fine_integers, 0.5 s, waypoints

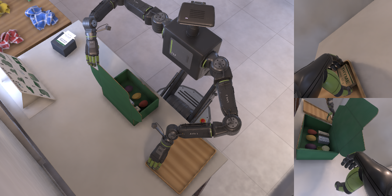R 413 -371 952, 6 6 -100, 62 78 8, 51, tips 15 14 124, 21 80 125, 4 80 125, -13 81 122, -28 82 110. L 558 274 815, 2 0 -100, -99 -12 -2, 69, tips 16 -6 124, 21 -93 125, 4 -88 126, -13 -86 121, -28 -87 109. Base. Camera 1019 652 2506, -36 -35 -87, -72 70 1
41290,-37064,95215,10287,29329,1221,5121,1466,1361,12426,2112,7983,12494,387,7981,12501,-1285,8091,12167,-2756,8221,10952,55808,27374,81458,-23449,20744,-218,6909,1574,-639,12442,2053,-9251,12519,388,-8847,12556,-1295,-8598,12137,-2758,-8720,10931,0,0,0

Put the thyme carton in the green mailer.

41366,-37016,95203,10286,29326,1198,5148,1476,1370,12425,2109,7938,12495,392,7921,12500,-1282,8110,12169,-2762,8206,10951,54398,27528,80930,-23523,20824,17,7721,1469,-82,12442,2132,-9253,12512,379,-9307,12550,-1296,-9347,12137,-2750,-9398,10729,5,3,-1
